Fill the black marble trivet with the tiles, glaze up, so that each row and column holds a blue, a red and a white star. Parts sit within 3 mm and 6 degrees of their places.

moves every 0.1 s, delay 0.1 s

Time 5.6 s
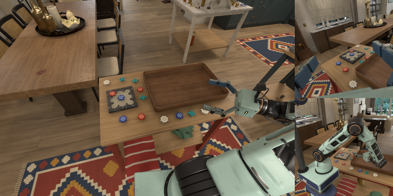C550 R564607349409506541541492591138e597531280

hold
B500502500
B501506500
B502513500
B503519499
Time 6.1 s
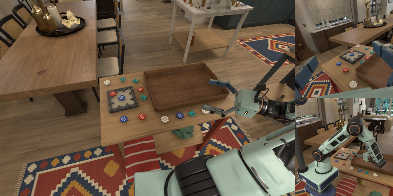C550 R564607349409506541541492591138e597531280

B504524499
B505529499
B505532500
B505534499
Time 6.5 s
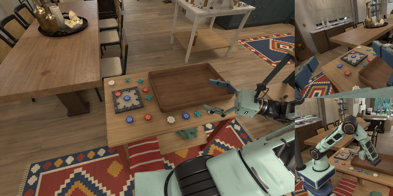C550 R564607349409506541541492591138e599531280

B505535499
B505535499
B505533500
B505530499
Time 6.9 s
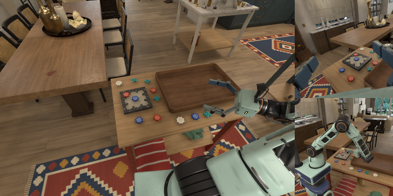C550 R564607349409506541541492591138e598531280

B505527499
B504522499
B502516500
B501510500
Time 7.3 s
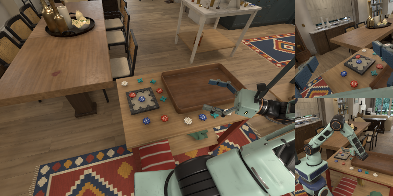C550 R564607349409506541541492591138e598531280

hold
hold
hold
hold
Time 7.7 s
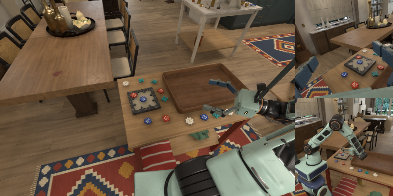C550 R564607349409506541541492591138e597531280

hold
hold
hold
R497505502498502498460
R493511503495505496460
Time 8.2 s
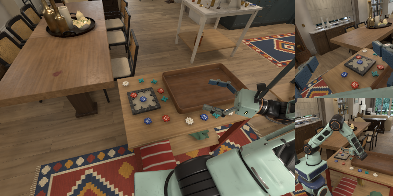C550 R564607349409507542541493591138e597531280

R489517505492508494460
R487523507490510493460
R485526508489511492471
R485527508488512491500
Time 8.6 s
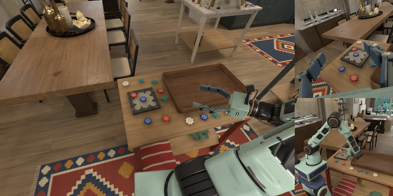C550 R559616352416520551552500586098e593526280

R484527508488512490500
R485526508488511490500
R485526508487511491500
R485527508487512491500
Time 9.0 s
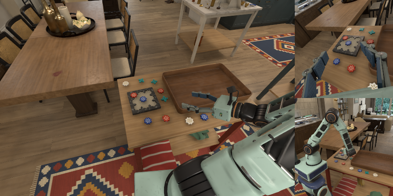C550 R551629356432543559568507573090e583519283

R484527508488512490500
R485526508488512490500
R486527508488512491500
R486527509488511491500
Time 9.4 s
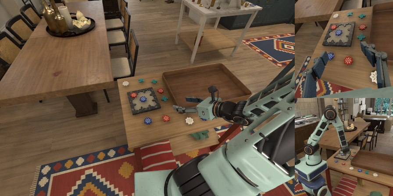C550 R544641360450562561581509558090e576515288

R487528512488511491500
R487529513488512491500
R484530510488512491500
R482531505488511491500
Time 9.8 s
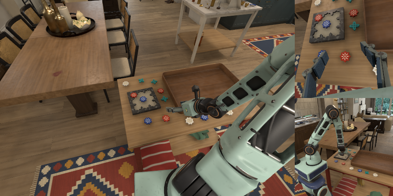C550 R539652364466576556590508544090e571516296

R482533503489511491500
R484534503490511491500
R488530504492509493500
R492523504495506495500e461512526
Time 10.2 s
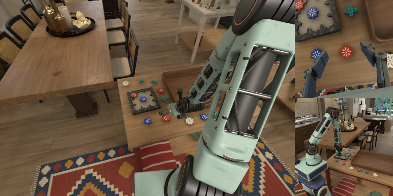C550 R531668366485588546596502527090e548521317

R497514503497503497500e471508516
R498505502e485503506
Re496500501
hold
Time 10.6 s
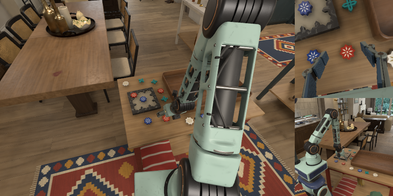C550 R529672367488589544597501525090e541523322

hold
R501507501
R502516502499501500500e493514514
R502521502e488518518
